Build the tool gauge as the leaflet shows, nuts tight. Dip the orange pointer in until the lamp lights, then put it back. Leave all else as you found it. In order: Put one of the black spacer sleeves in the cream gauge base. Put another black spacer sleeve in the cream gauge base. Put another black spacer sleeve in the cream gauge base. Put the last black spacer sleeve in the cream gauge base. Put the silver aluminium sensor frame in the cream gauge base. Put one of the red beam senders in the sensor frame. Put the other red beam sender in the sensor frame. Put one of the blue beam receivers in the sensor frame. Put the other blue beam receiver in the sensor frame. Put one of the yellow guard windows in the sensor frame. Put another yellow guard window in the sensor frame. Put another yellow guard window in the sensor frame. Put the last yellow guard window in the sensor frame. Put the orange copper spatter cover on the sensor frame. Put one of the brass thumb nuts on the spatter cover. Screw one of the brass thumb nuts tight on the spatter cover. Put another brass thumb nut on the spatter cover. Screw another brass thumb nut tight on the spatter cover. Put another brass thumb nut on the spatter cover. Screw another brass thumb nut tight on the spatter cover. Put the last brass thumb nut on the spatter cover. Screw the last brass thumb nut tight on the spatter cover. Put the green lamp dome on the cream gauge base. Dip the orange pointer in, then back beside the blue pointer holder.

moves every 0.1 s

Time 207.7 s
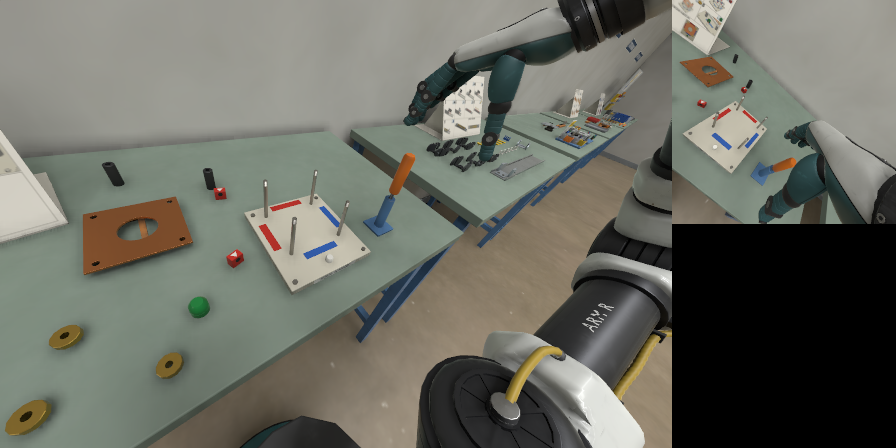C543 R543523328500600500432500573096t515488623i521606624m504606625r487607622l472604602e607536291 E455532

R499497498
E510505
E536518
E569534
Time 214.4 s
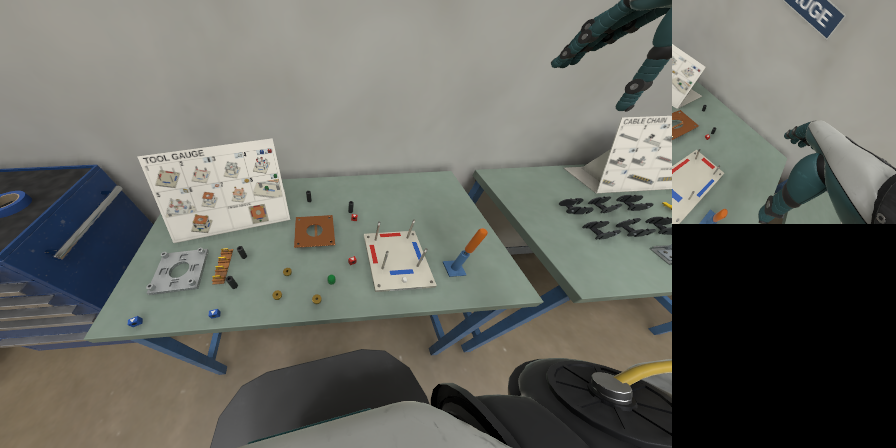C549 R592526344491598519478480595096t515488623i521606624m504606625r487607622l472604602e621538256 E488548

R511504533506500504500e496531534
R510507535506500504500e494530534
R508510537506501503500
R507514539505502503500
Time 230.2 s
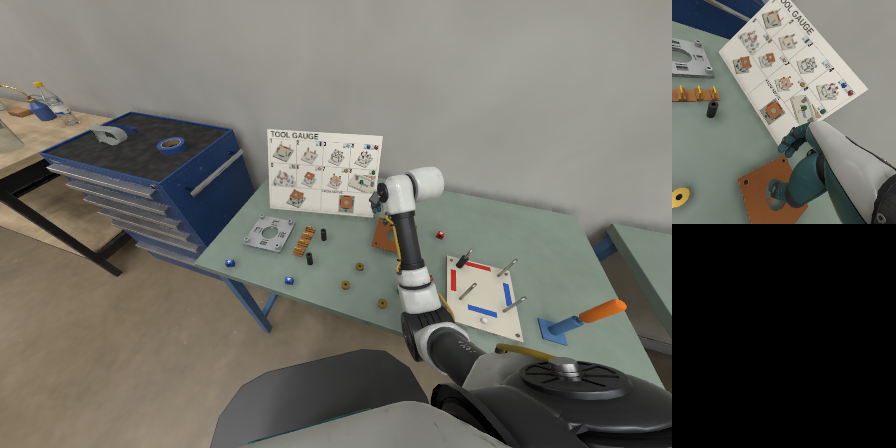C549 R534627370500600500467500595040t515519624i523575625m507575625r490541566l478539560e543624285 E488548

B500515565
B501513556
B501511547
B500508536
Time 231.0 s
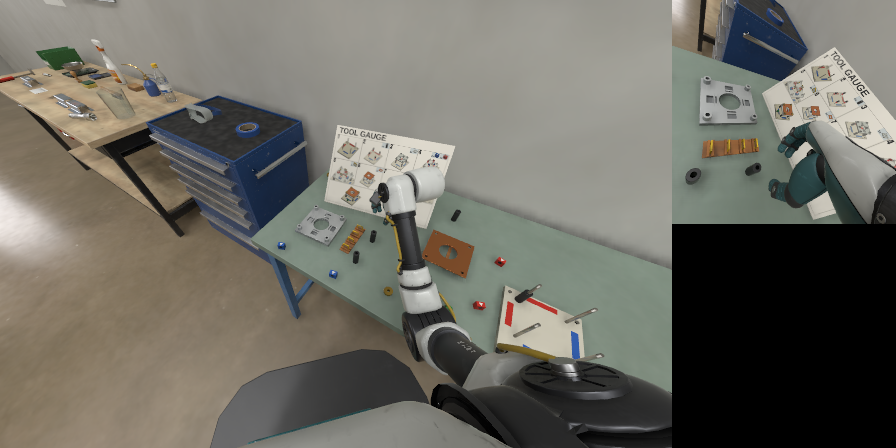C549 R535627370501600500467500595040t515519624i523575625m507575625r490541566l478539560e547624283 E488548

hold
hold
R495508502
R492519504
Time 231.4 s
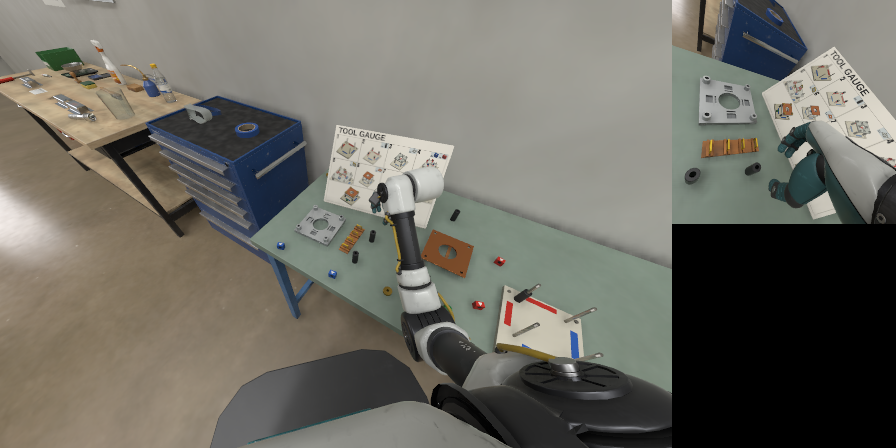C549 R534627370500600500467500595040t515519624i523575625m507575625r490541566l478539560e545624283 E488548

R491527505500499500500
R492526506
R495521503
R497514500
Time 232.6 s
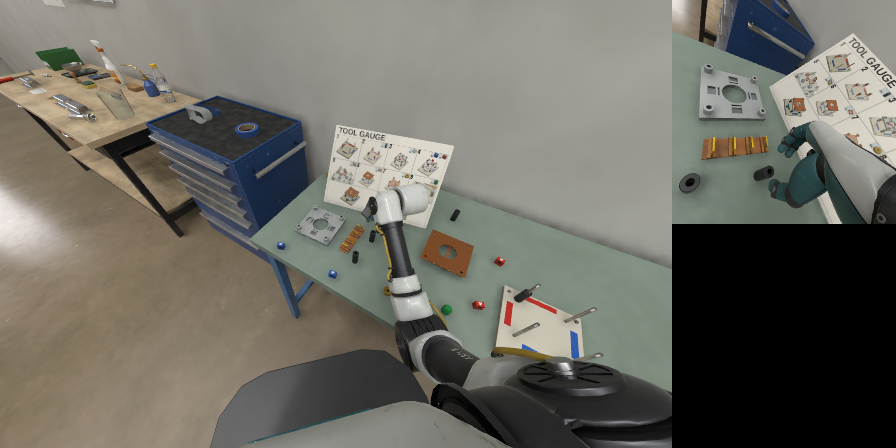C549 R531641373500600500467500594040t515519624i523575625m507575625r490541566l478539560e542626280 E488548

hold
hold
R499507498t500504500i500496500m500495500
R500515497
R500521497t500504500i500496500
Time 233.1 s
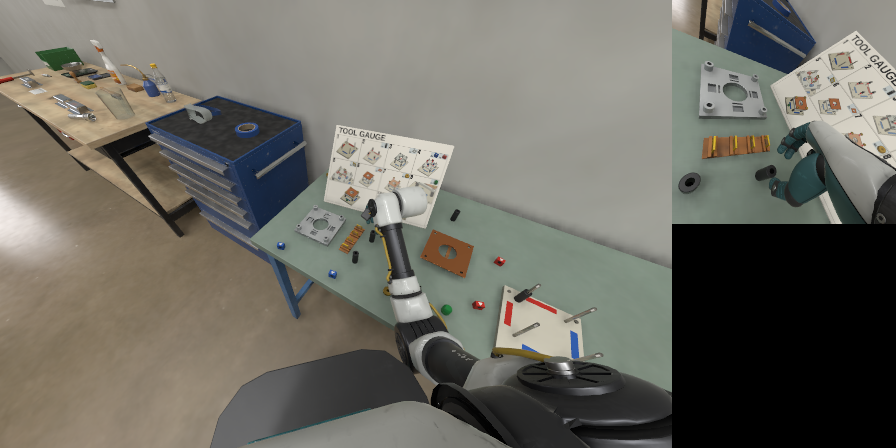C549 R531644373500600500467500594034t515522624i523571625m507571625r490541566l478539560e542627278 E488548

R500519498i500499500
R499515499t500507499i500497500m500497499r500500498l501501498
R499509499t500501500i500499500m500499500r500499500l501500500
R499504499t500505499i500497499m500497499r500500499l500500499
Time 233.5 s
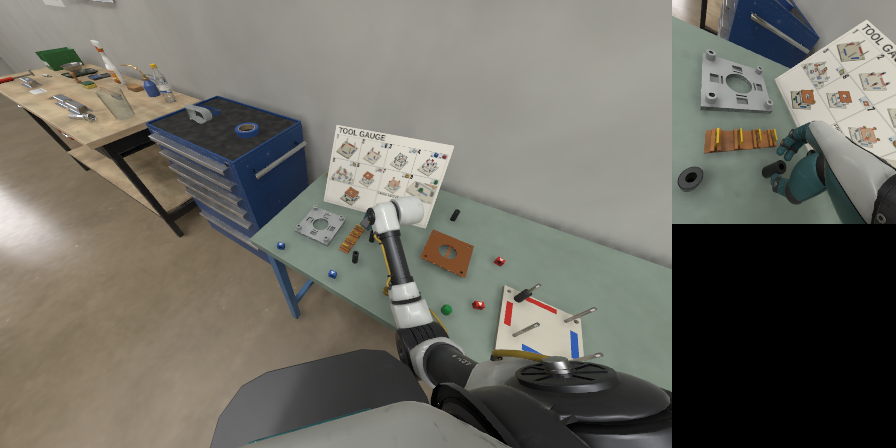C549 R531651373500600500467500594026t515527624i523569625m507568625r490540565l479539559e543628276 E488548

Rt500497501i500501501m500501501r500500501l500500501
Ri500501501
hold
Rm500501500
Rt500505500i500494500m500494500
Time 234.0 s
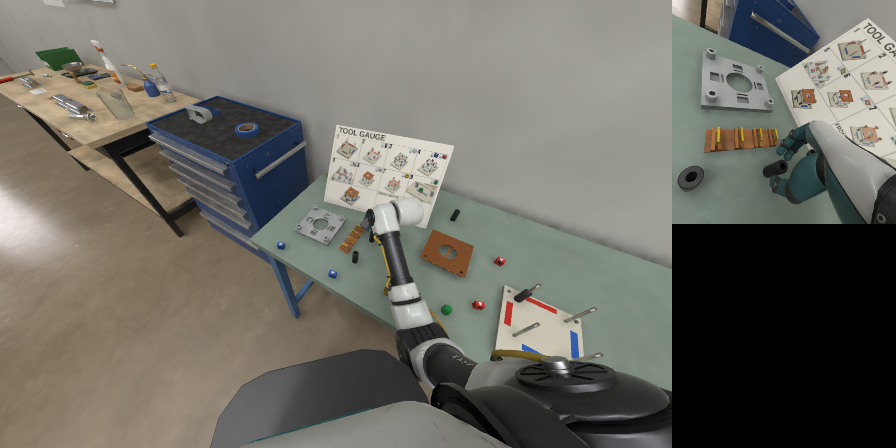C549 R531651373500600500467500594030t515524624i523569626m507569626r490540566l479539560e543628276 E488548

hold
Rt500505500i500493500m500494500
Rt500504500i500494500m500495500
Rt500504500
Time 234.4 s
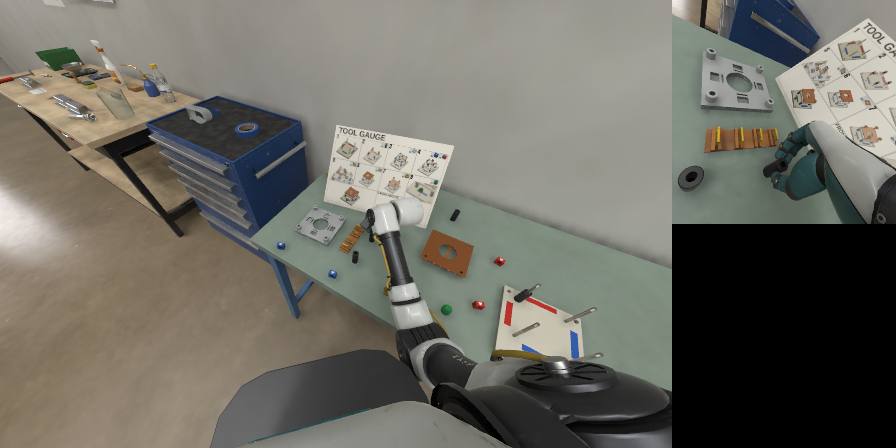C549 R531651373500600500467500594017t515530624i524561626m507562626r490540566l479539560e543628276 E488548

Rt500502500m500499500
Rt500505498i500496498m500498498l500500499
Rt501510497i499494498m499495498r500500497l500500497
R499491499t501511497i499494498m499495498l501500497
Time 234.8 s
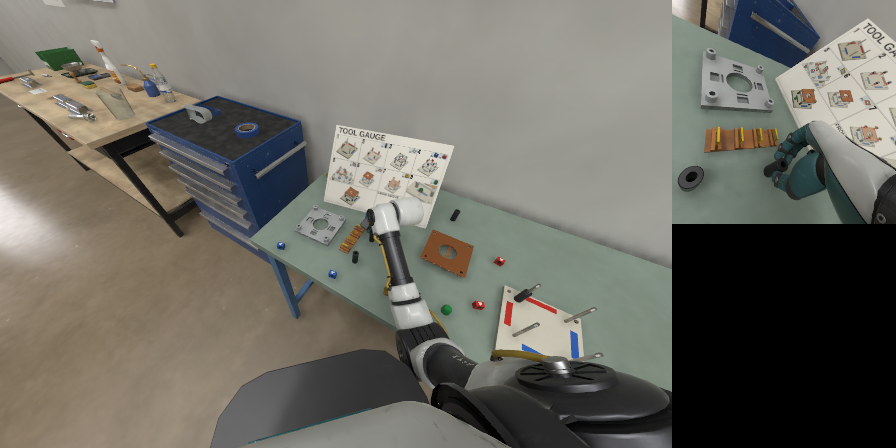C549 R531651373500600500467500594013t515532624i524560626m506559625r490540565l479539558e543628276 E488548

R499478499t502513496i499493498m500495498r500500497
R499463499r500500497l501501498
R500453499t502514496i498491497m500494498l500500498
R500450499r500500497l500500498
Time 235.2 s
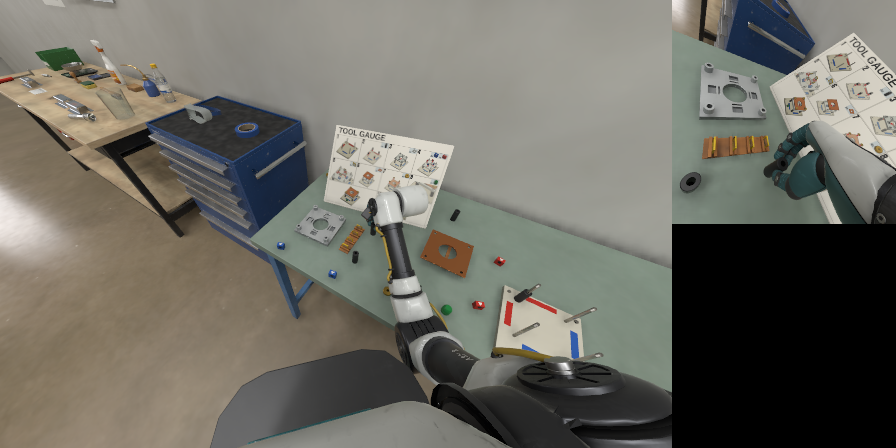C549 R531639373500600500467500594012t515533624i524560626m507559625r490540561l479540555e542626280 E488548

R499457499500499501500r500500497l500500498
R499468499t501513496m500495498l500501498
R499479499500500500500t501511497i499492497m500496498r500501498l500501498
R499488499t501510497
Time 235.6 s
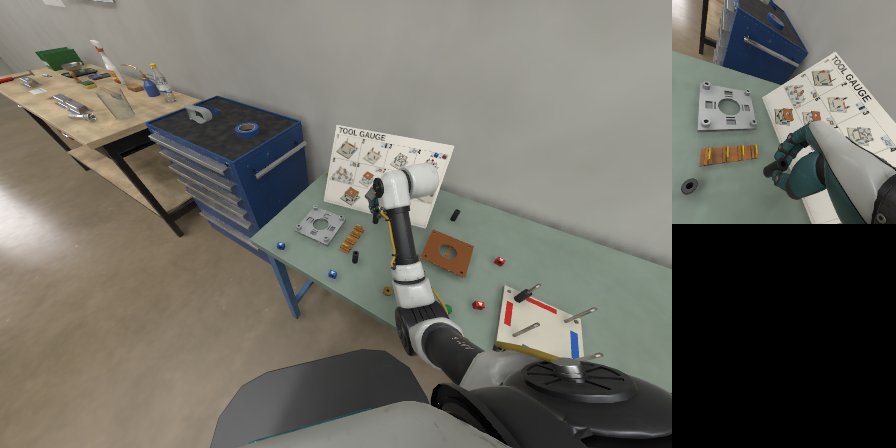C549 R531626373500600500466499594012t515532624i524560626m506558625r490540558l479540553e543622286 E488548

Ri499493498r499501498l500501499
Rt501510497m499497498r499501499l500501499
hold
Rm500497499r500502499
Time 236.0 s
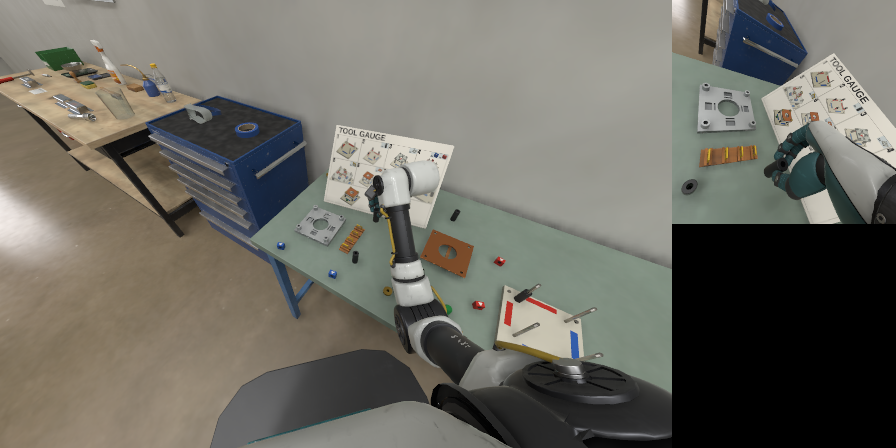C549 R531624373500600500466500594012t515532624i524559626m506558625r490542557l478541551e542622286 E488548

Rt502511497m500496499
Rt502512497i498492498 B499500494
Ri498492497 B497500483
Rt501510497 B494499470
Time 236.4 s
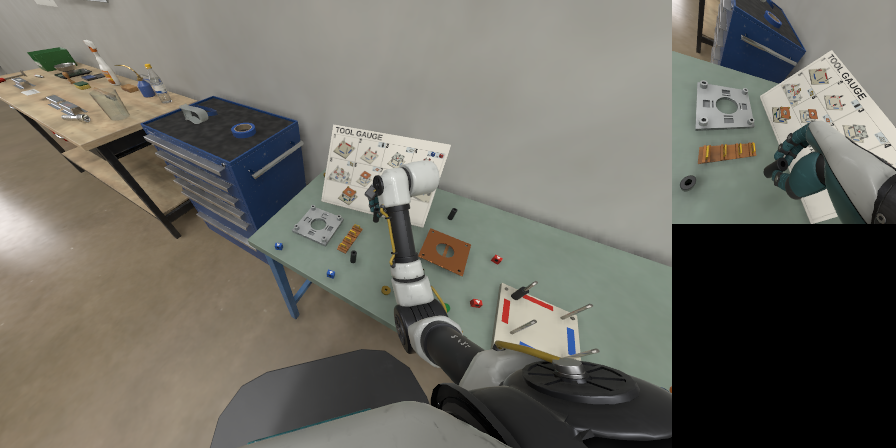C549 R531625373500600500466500594012t515532624i524560626m506558625r490543556l478541551e543622286 E488548

Rt501509498i499493498m500497499 B492499458
Rt501508498i499494498m500498499 B491499449
B489499440
Rt501507498i499495498m500499499 B487499433
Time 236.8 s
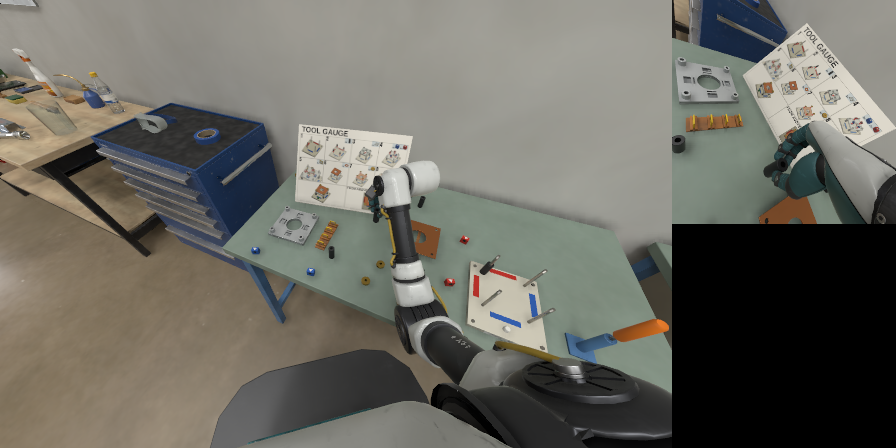C549 R531624373500600500466500594012t515532624i524559626m506558625r490543556l478541551e542622286 E488548

Rt501506498r500499501l500500501 B486499427
B486499425
Rt502510497i499494498m500497499 B486500423
Rt502514496i498492497m500496498 B486500425
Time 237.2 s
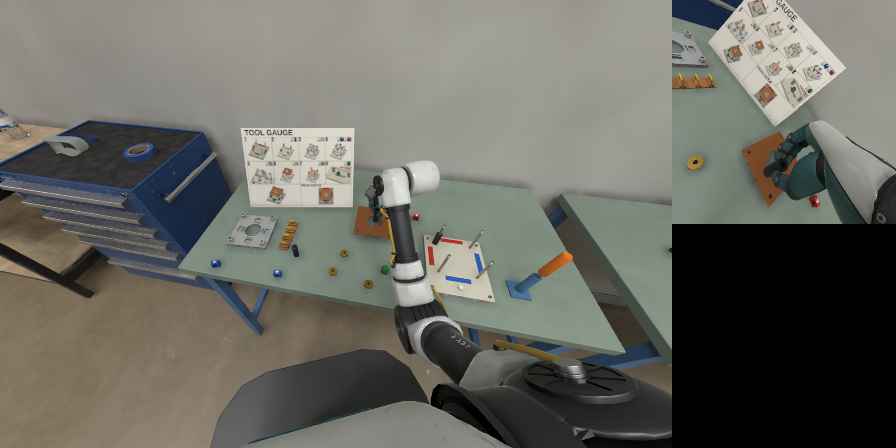C549 R531624373500600500466500594012t515532624i524559625m506558625r490542557l478541552e542622286 E488548

Rt502514496i498491497m500495498r500501499l501500499 B487499430
Rt502514496 B488499435
B489499442
B491499451
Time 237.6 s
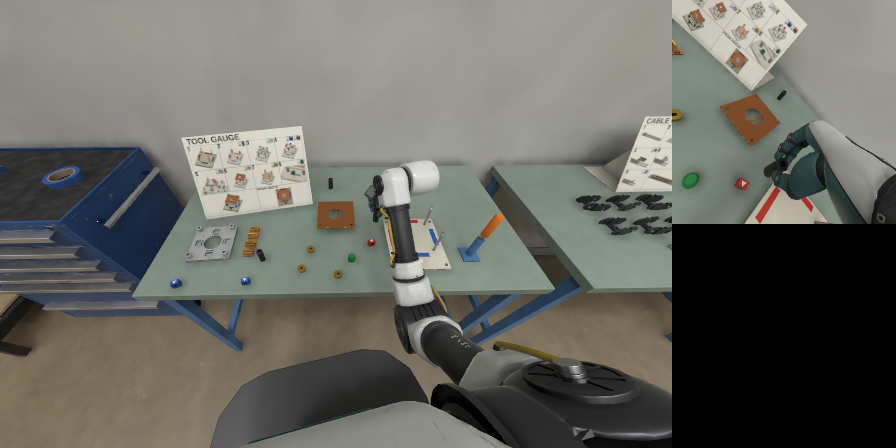C549 R531624373500600500466500594012t515532624i524559625m506558625r490543556l479541551e543622285 E488548

B493500462
B495500473
B498500486
hold
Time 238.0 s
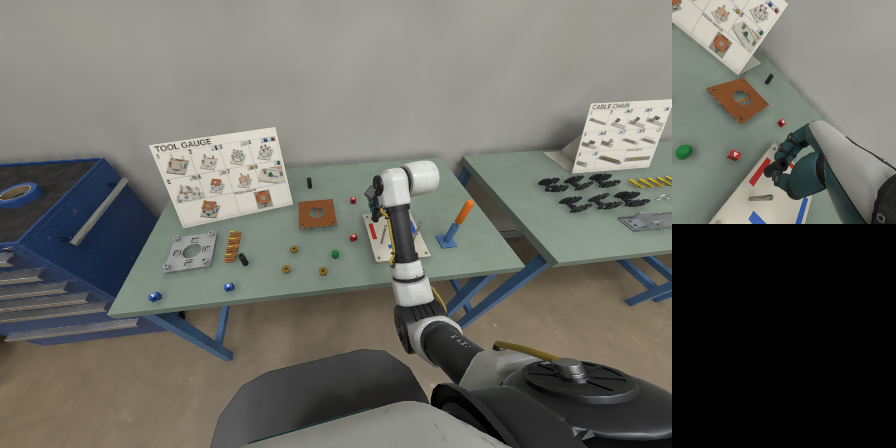C549 R531624373500600501466499594012t515532624i524559626m506558625r490543556l479541551e542622287 E488548

hold
hold
hold
hold
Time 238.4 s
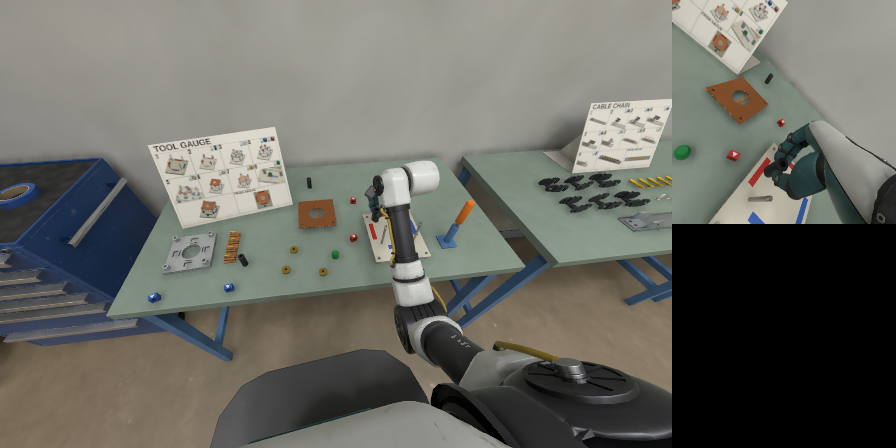C549 R531625373500600500466500594012t515532624i524559626m506558625r490543556l479541551e542622286 E488548

R506492492500499500500
R513486487500498500500
R518484484500498500500
R518488485500498500500
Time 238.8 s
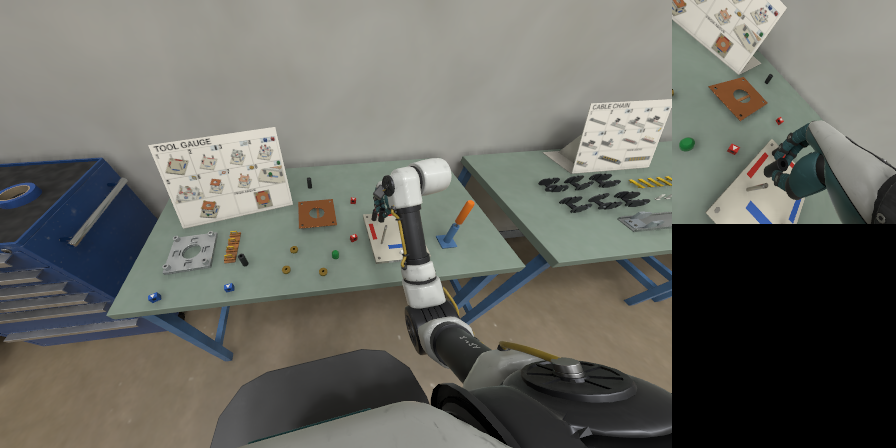C549 R536621369500600501465499593012t515532624i524559626m506558625r490543556l479541551e550622286 E488548

R511496489
R503503495
R499505498
hold
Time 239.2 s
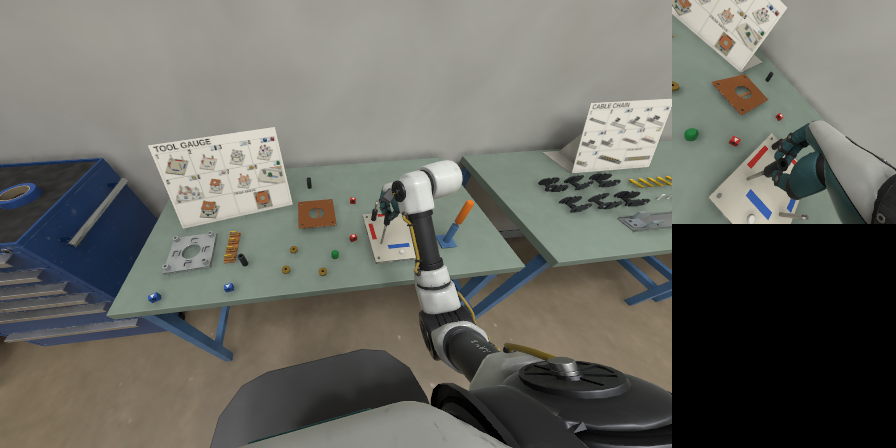C549 R539621367500600500464500593012t515532624i524559626m506558625r490543556l479541551e555623283 E488548

hold
hold
R499498499t502513496m500497499
hold
hold
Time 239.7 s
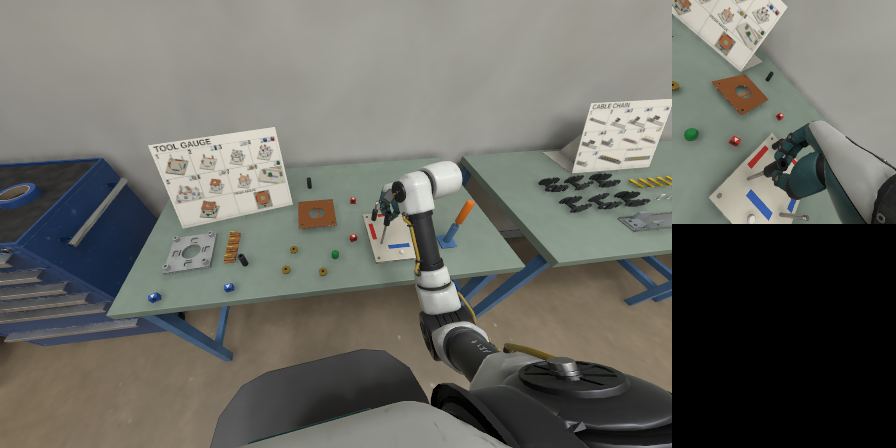C549 R539621367500600500464500593012t515532624i524559626m506558625r490543556l479541551e555623283 E488548

hold
hold
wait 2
R500502499501500502500
R501507499503500504500
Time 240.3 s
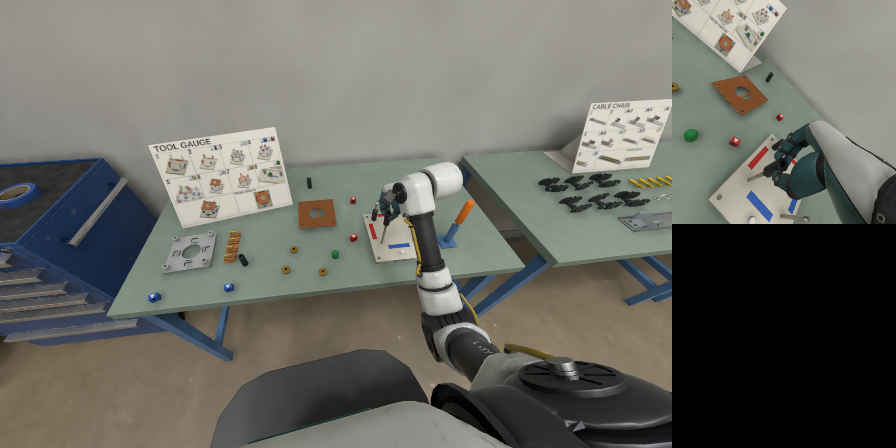C549 R539622367499600501464499593012t515532624i524559626m507558625r490543556l479541551e556623283 E488548

R501513499
R501518499
R499529499
R498539499t502512497
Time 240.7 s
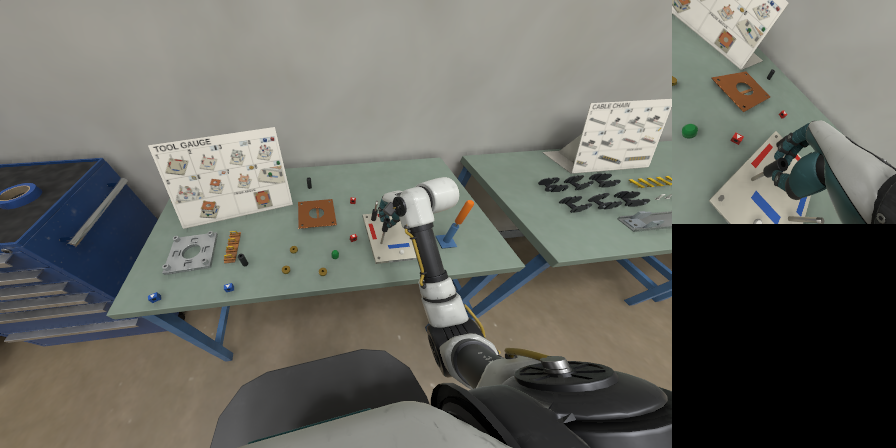C549 R539632367496600503464496593012t515532624i524559626m507558625r490543556l479541551e559625277 E488548

R499542498
R500538499
R499529499
R499518499t502511497i498492498m500497499
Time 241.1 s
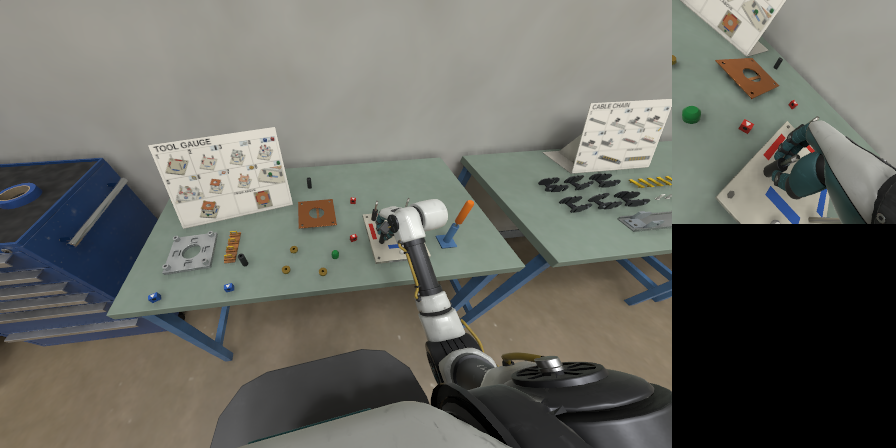C549 R539647367496600503464496593012t515532624i524559626m507558625r490543556l479541551e557628270 E488548

R499508499t502510497m500498499
Rt502509497i499493497
Rt501508498i499493498m500499500
Ri499494498
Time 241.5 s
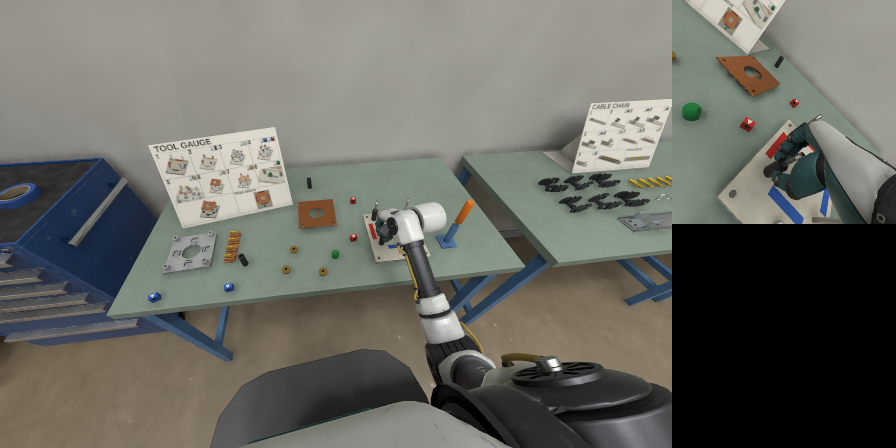C549 R539648367496600503464496593012t515532624i524559626m507558625r490543556l479541551e557628269 E488548

Rt502511497i498492497m500497499
Rt501506499i499496499m500498500
R499498499t501500500i501500500m500500499
R499497499t500498500i500502500m500502500
Rt500496500i500504500m500505500
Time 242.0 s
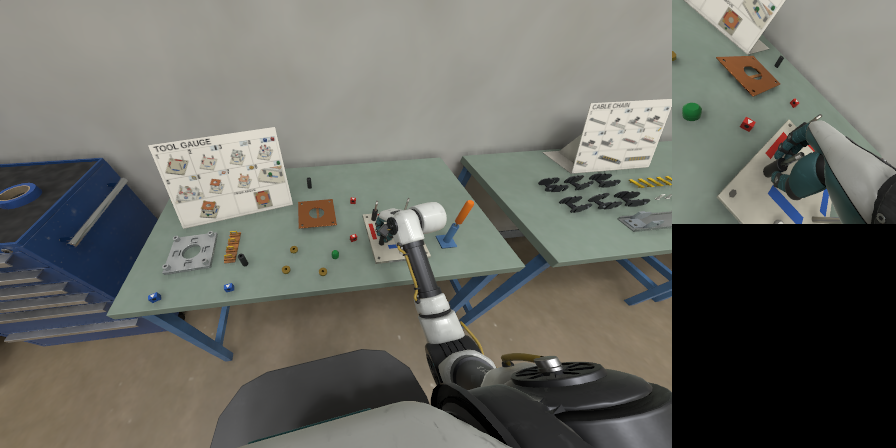C549 R539648367496600503464496593016t515530624i524561626m507560625r490543556l479541551e557628269 E488548

R499491500t500490500i500512500m500512500r500499502l500499501
R499481500t500489500i500514500m500514500r500498504l501497503
R499470500500500499500t500493500i500509499r500499503l500498505
R499463499498500498500r500499506
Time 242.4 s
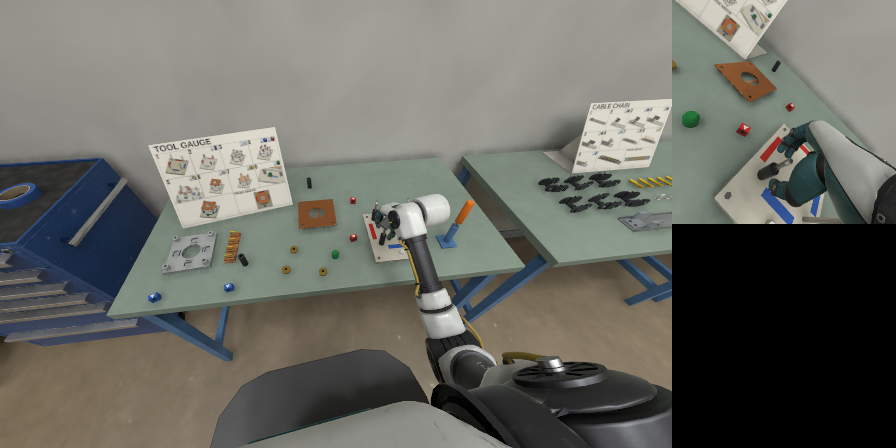C549 R539642367497600503464496593039t515520624i524574626m507574625r490541560l479539554e557628272 E488548

R499462499498500498500l500500502
R499467500498500498500r500499505l501500502
R499476500r500500502
R498483499499500499500r500500502l500500502
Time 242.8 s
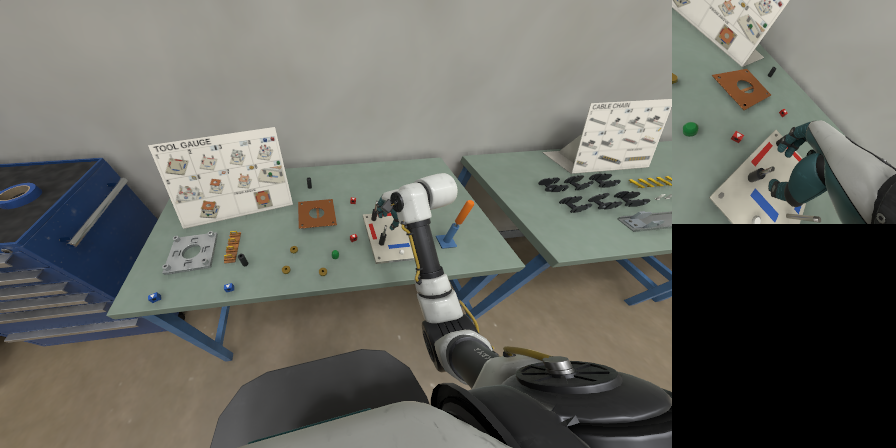C549 R539628367499600500464499593040t515519624i524574625m507575625r490540565l479539557e556624279 E488548

R498490499l500500502
R499495499
hold
hold
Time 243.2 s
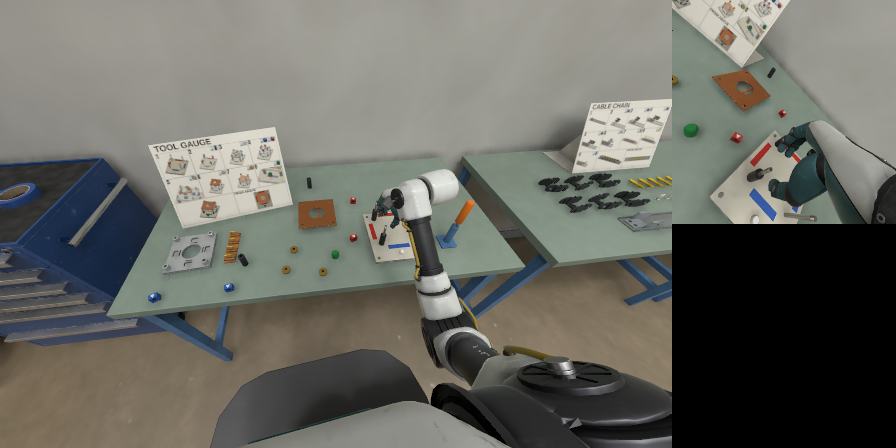C549 R539627367500600500464500593040t515519624i524574625m507575625r490540566l479539559e556624281 E488548

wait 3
R499499499
hold
hold
R499499499
hold
hold
B500501503
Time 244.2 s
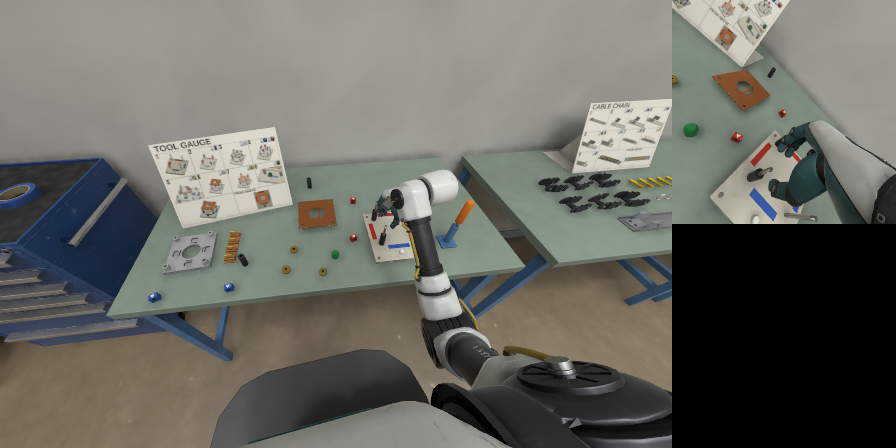C549 R539627367500600500464500593040t515519624i524574625m507575625r490540566l479539559e556624280 E488548

B499503511
B498506523
B498509535
B497512547
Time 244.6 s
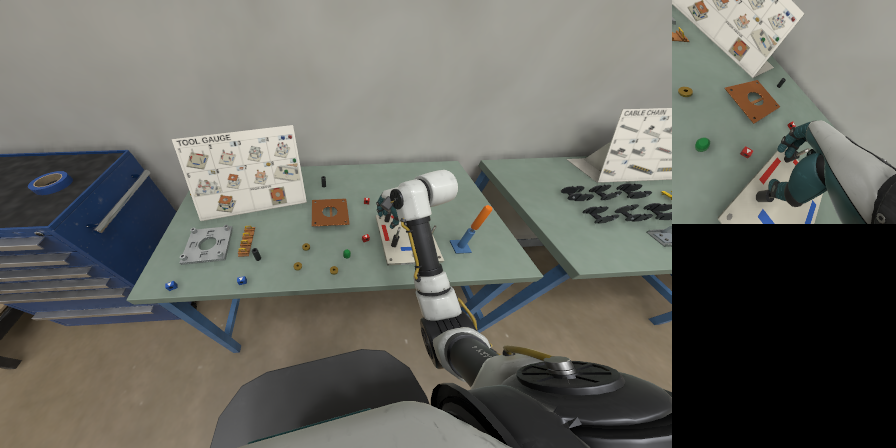C549 R539627367499600500464500593040t515519624i524574625m507575625r490540566l479539559e556624280 E488548

R498498499500500499500 B496514557
B495516564
B494518571
B494518574
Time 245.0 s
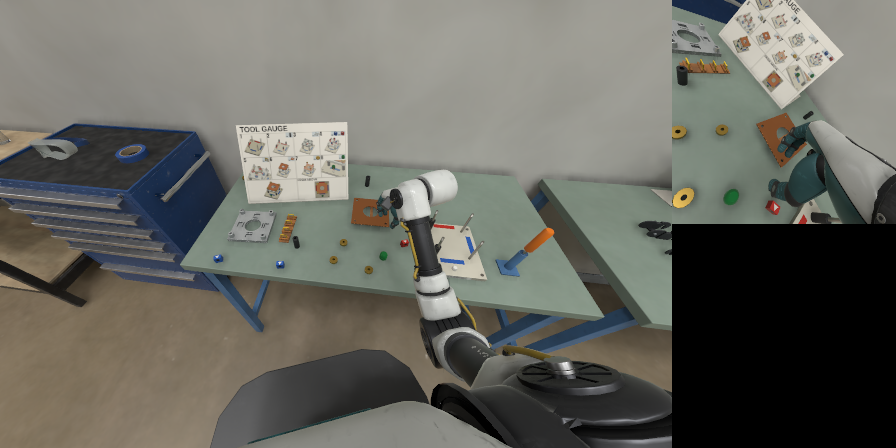C549 R539627367500600500464500593040t515519624i524574625m507575625r490540566l479539559e558624279 E488548

B494519576
B494519577
B494518574
B495517568
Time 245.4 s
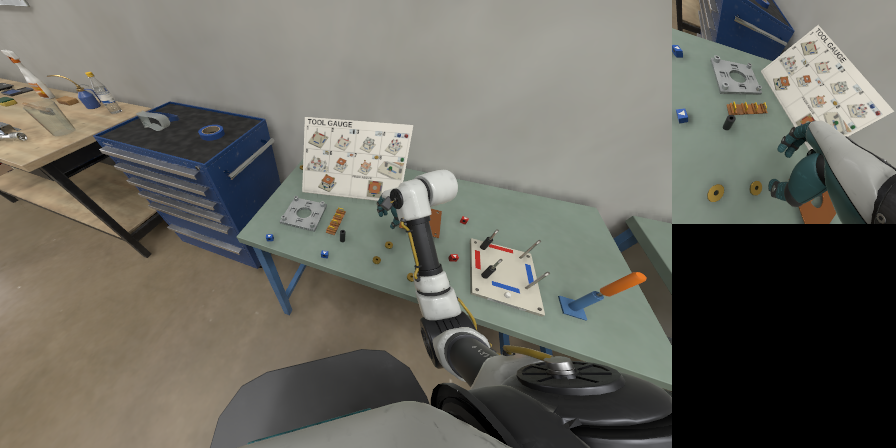C549 R539627367500600500464500593040t515519624i524574625m507575625r490540566l479539559e558624279 E488548

B495516561
B496514554
B497511544
B498508533
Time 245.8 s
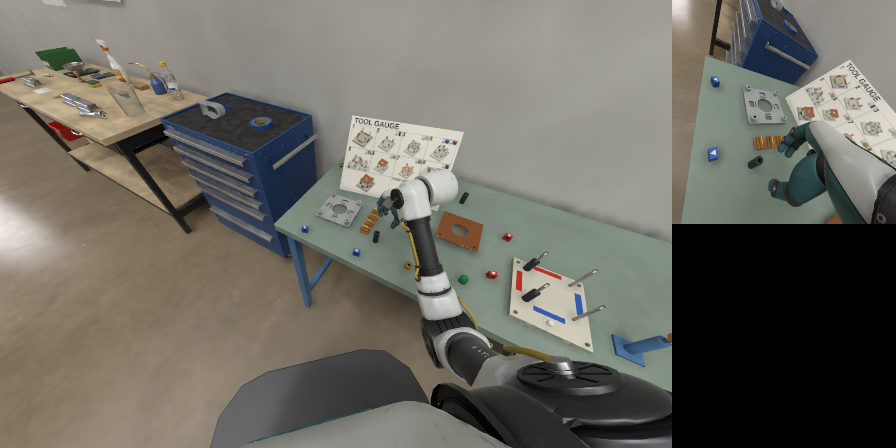C549 R540627367500600500464500593040t515519624i524574625m507575625r490540566l479539559e557624280 E488548

B499505520
B499502508
hold
hold
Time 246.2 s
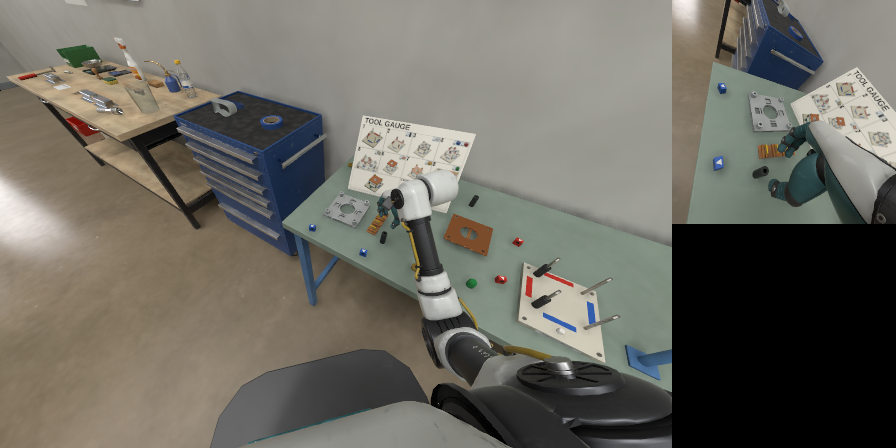C549 R540627367500600500464500593040t515519624i524574625m507575625r490540566l479539559e556624280 E488548

hold
hold
R499508504500501500500
R501519509500502500500
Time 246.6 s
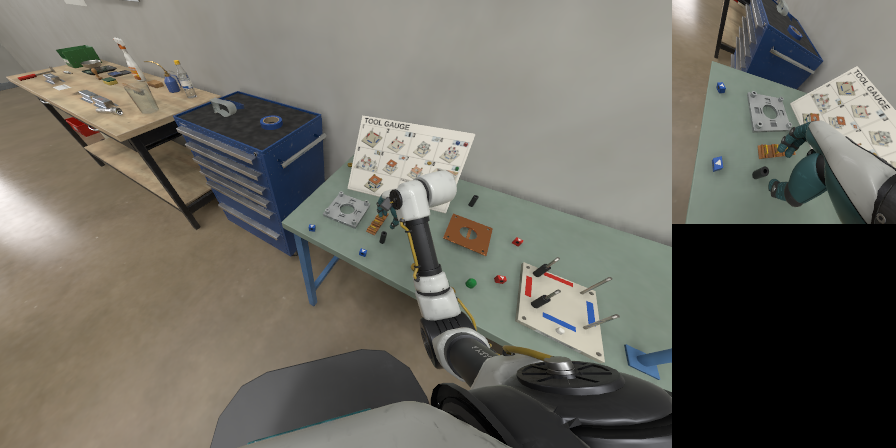C549 R540629368500600500464500593040t515519624i524574625m507575625r490540566l479539559e555624280 E488548

R502526511500502500500
R502526510501502500500
R500520506
R499513502
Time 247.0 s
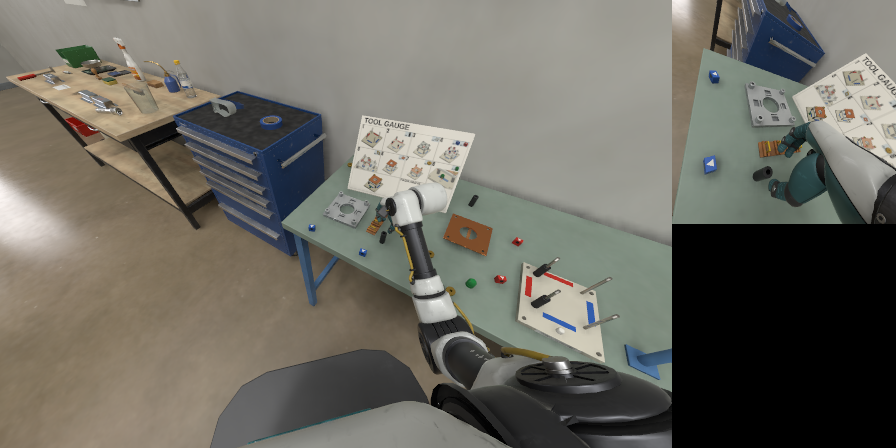C549 R540639372500600500467500594040t515519624i524574625m507575625r490540566l479539559e554625278 E488548

R499505499
hold
R499499499
hold
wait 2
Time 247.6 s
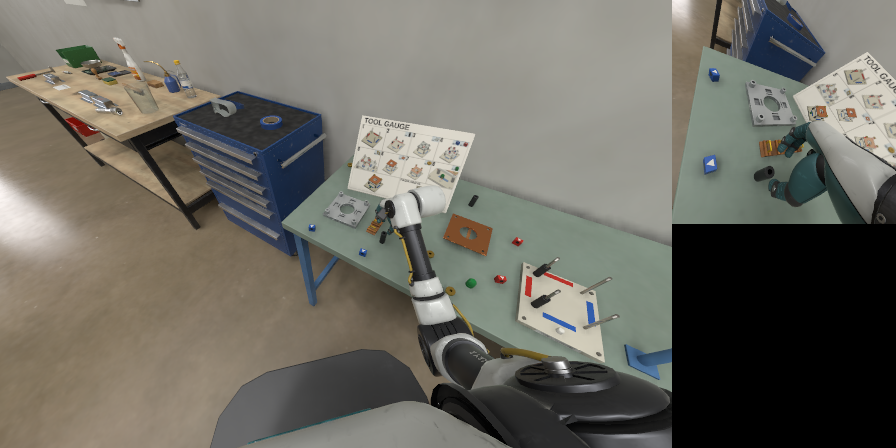C549 R540641372500600500467500594040t515519624i524574625m507575625r490540566l479539559e554626278 E488548

R500507498t500505500i500496500m500495500
R500515498499500499500
R500521498i500496500
R499518499500500500500t500503499i500499500r500500499
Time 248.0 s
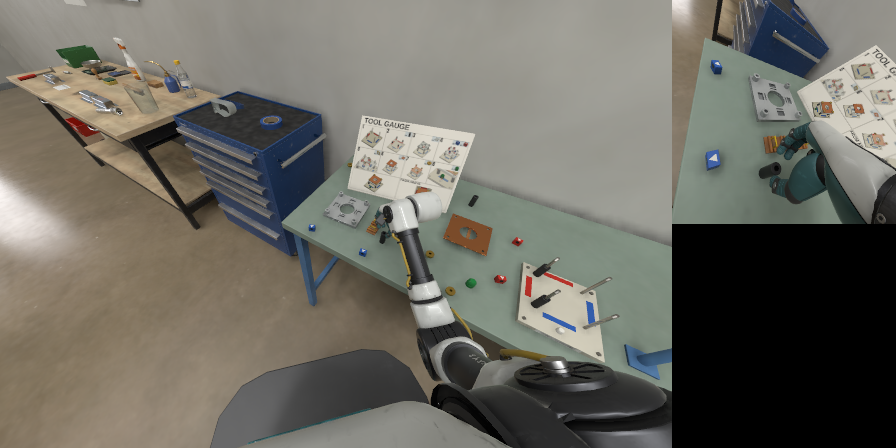C549 R540647371500600499466501594031t515524624i524570625m507570625r490540566l479539559e553627276 E488548

R500514499t500508498i499497500m499497499r500500498l500501499
R500509499t500502500i499500500m500499500r499500500l500500501
R499504499t500505499i500498499m500497499r500500499l500500499
R499500499t500495501i501500500m500501500r500500501l500500501
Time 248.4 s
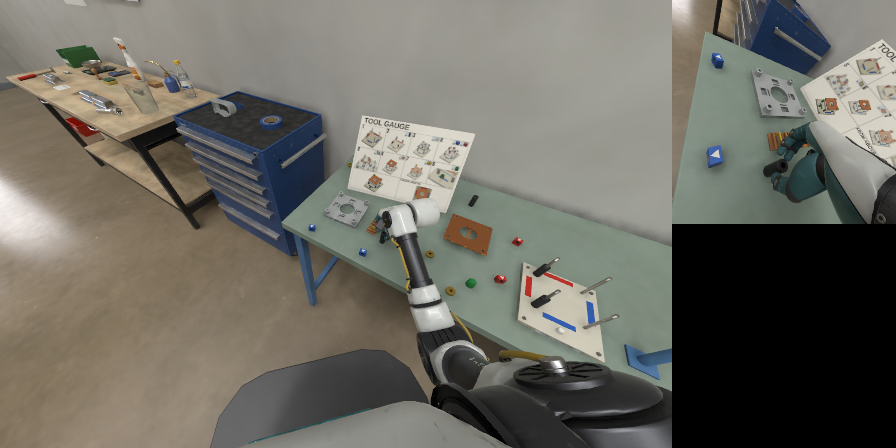C549 R540651371500600499466501594024t515529623i523568624m506568625r490540565l478539559e553627274 E488548

Rt500496501
Ri500501501m500502501
hold
Rt500505500i500490500m500490500
Rt500506500
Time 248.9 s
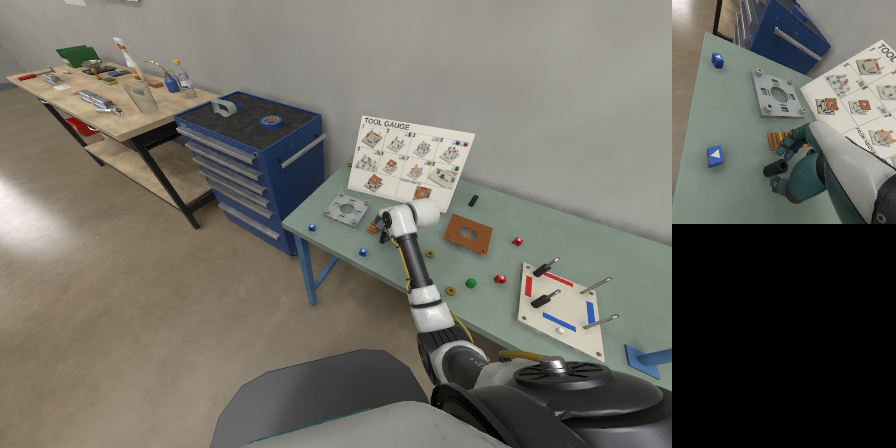C549 R541651371500600500467500594026t515526625i524567626m506567625r490540566l478539560e553627274 E488548

Rt500506500i500494500m500495500
Rt500505500i500498500m500498500
Rt500501500
Rt500505498i499496499m500497499r500500499l501500499
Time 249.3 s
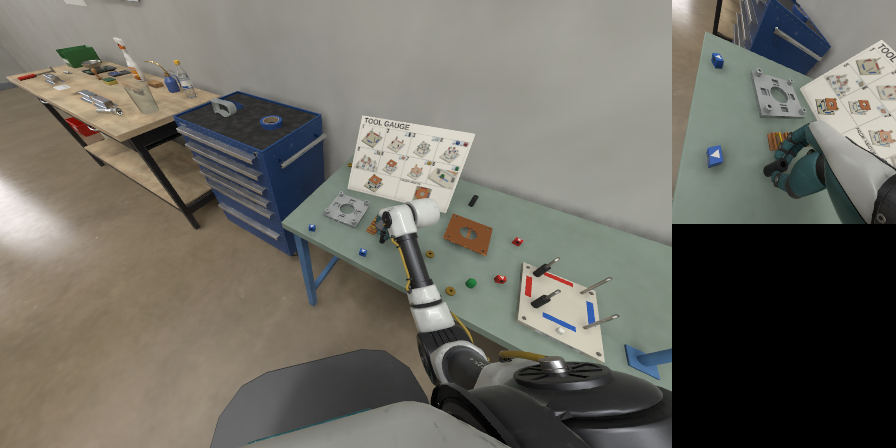C549 R541651371500600500467500594015t515531625i524561626m506561625r490540566l478539560e553627274 E488548

Rt501510497i498493498m500495498r500500497l501500497
Rt501513495i498492497m500494497
R499492499t501512496r500500497l501500497
R499480499t501513496i499492497m499494498r500500497
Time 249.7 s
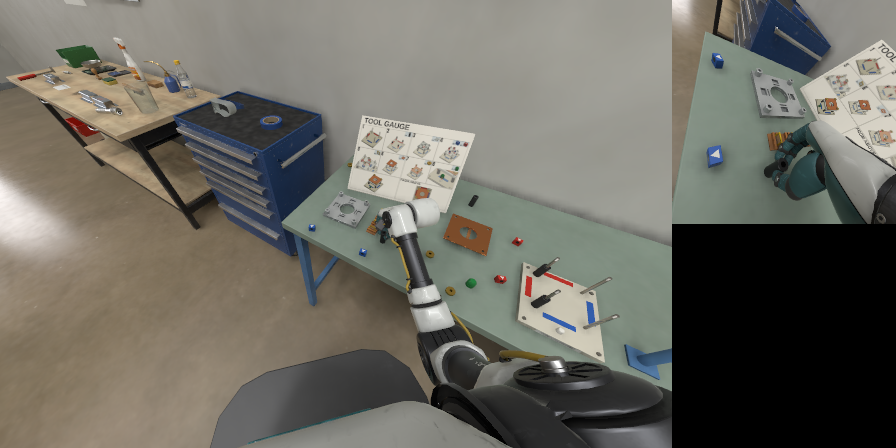C549 R541650371500600499467501594012t515532624i523560625m507559624r490540563l479539557e553627274 E488548

R501466501r500500497l500500498
R504456504500499500500r500500497l500500498
R507451506500498500500
R509450508500498500500r500501497l500501498
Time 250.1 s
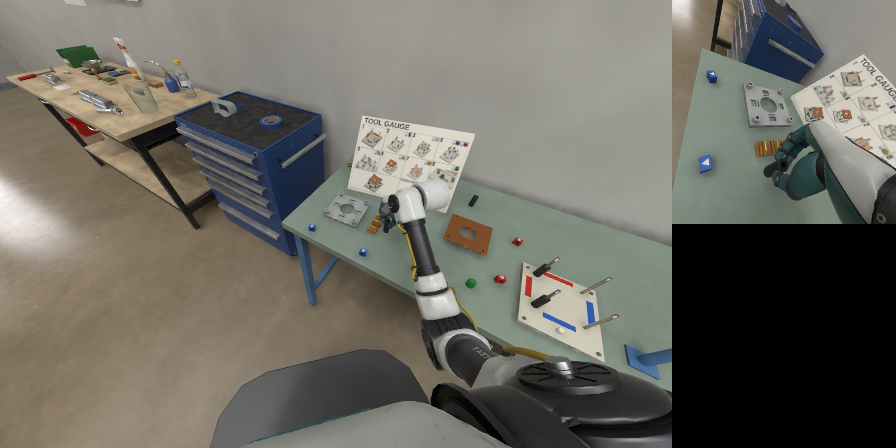C549 R542635373500600500465500594012t515532624i524559625m506558625r490540560l479539554e557623281 E488548

R509455507500498500500
R507462506
R504472504500499500500r499501498l500501498
R502482502
